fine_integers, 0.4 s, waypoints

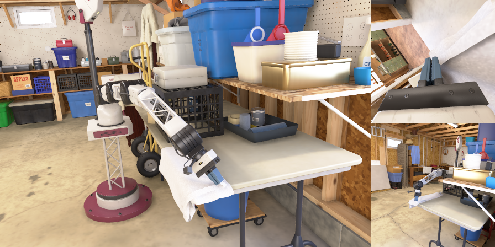R 359 -1359 774, 45 -51 -73, -59 44 -67, 2. Camera -3 -2274 1270, 25 93 -27, 96 -28 -6
35862,-135935,77358,-11580,24916,-10399,195

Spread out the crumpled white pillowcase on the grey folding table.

35257,-135426,76778,-11714,25116,-10130,0
